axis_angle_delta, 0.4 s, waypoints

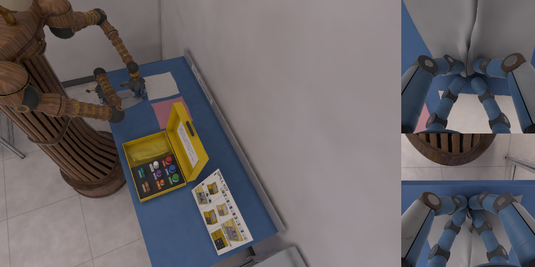R 177 253 839, -1 -8 -100, 32 94 -8, 13, tips 0 -16 178, 15 0 178, 0 17 178, -15 0 178. L 400 356 840, 8 -4 -100, -94 32 -8, 26, tips 0 24 178, 22 0 178, 0 -21 177, -21 0 177. Base. Camera 793 -830 2392, 6 50 -86, 99 7 11

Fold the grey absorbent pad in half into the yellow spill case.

right position: 0.0 0.0 0.0; gripper: 0.0; thumb: 0.0 0.8 0.1; index: -0.7 0.0 0.1; middle: 0.0 -0.7 0.1; ring: 0.7 0.1 0.1
left position: 0.0 0.0 0.0; gripper: 2.1; thumb: 0.0 -0.2 -0.1; index: -0.2 0.0 -0.1; middle: 0.0 0.2 -0.1; ring: 0.1 0.0 0.0
base: 0.0 0.0 0.0
